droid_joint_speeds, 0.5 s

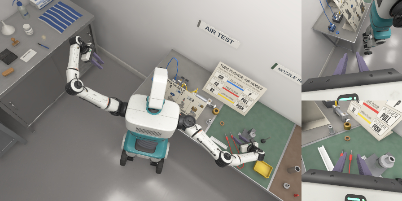R joints 90 130 -108 65 -36 79 78, 133 -684 939, 64 31 -71, 43 -90 0, 42. L joints 9 131 -10 81 -19 100 -93, 335 429 1234, 4 -52 -86, -100 -9 0, 35. Torso joints 383. Base. Camera -527 5 2592, 44 2 -90, 20 -98 8

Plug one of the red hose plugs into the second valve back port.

[0.12, -0.04, -0.22, 0.06, 0.01, -0.18, -0.04, 0.67, 0.00, 0.00, 0.00, 0.00, 0.00, 0.00, 0.00, 0.73, 0.000, 0.000, 0.000, 0.000]
